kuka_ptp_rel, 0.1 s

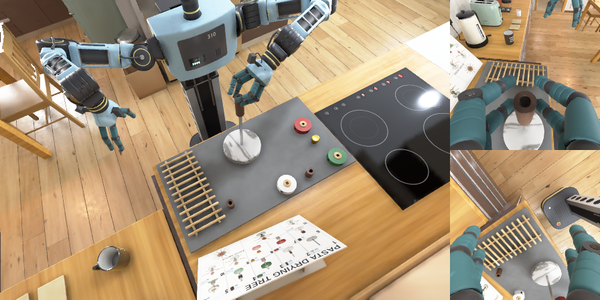R joints 37 114 -16 119 119 -100 -126, 315 -407 313, -1 1 -100, -84 55 1, 112, tips 19 -66 131, 19 66 131, -19 66 131, -19 -66 131. L joints 113 51 -95 115 -46 43 -120, 428 -15 363, 8 -84 -53, -99 -11 1, 22, tips 19 19 131, 19 -19 131, -19 -21 132, -19 21 131. Torso joints 780. Base. Camera 886 -229 939, -46 14 -88, 44 89 -9

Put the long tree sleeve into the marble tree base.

L: PTP_REL {A1 -1.88, A2 0.32, A3 -0.90, A4 0.86, A5 -1.49, A6 -1.64, A7 -0.84}
L: GRIP(22.3)
L: SET_ring({ring_x 0.0, ring_y -1.0, ring_z -0.5})
